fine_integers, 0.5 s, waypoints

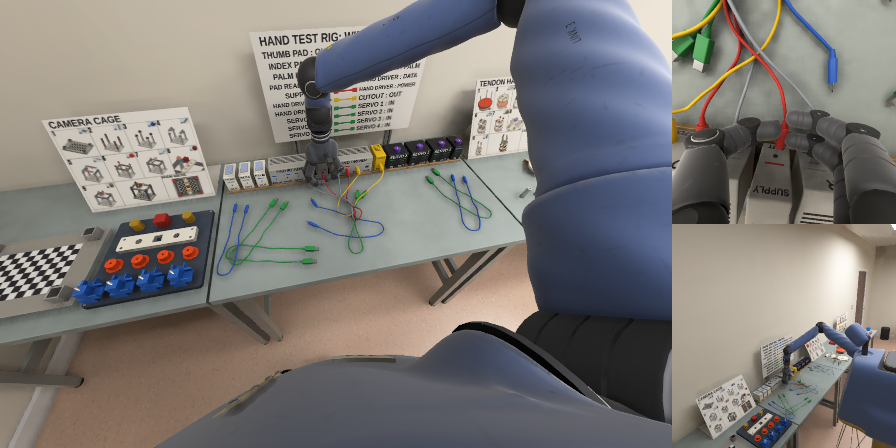R 778 -108 36, 0 -1 -100, -11 99 -1, 4, tips 0 -14 158, 15 11 160, -15 12 161. Base. Head -12 52. Camera 130 -20 611, 60 -13 -79, -21 -98 0
77777,-10815,3599,-1726,31367,-158,355,0,-1433,15802,1517,1135,16031,-1517,1209,16073,0,0,0,-2085,9072

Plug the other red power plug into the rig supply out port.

77727,-11021,3756,-1908,31432,3,0,0,-917,15602,1517,635,15779,-1517,614,15775,1,-5,0,-2079,9071
